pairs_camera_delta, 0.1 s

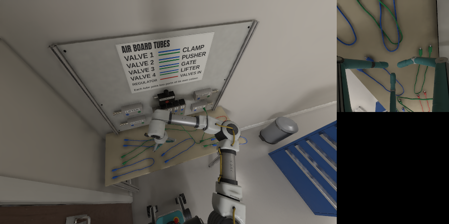R -30 210 852, 10 43 90, 58 -76 30, 27, tips 0 -19 167, 17 10 167, -18 11 168. Base. Head -16 53. Camera 862, 0 -59 -80

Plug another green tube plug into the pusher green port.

position x=+3 y=-20 z=+11 rotation rx=+3.7 ry=-5.3 rz=-9.7 grip=-1 thumb thumb_x=+0 thumb_y=+0 thumb_z=+0 index index_x=+0 index_y=+0 index_z=+0 middle middle_x=+0 middle_y=+1 middle_z=+0 | base forward=+0 left=+0 turn_left=+0.0 | head pan=+0.0 tilt=+0.1
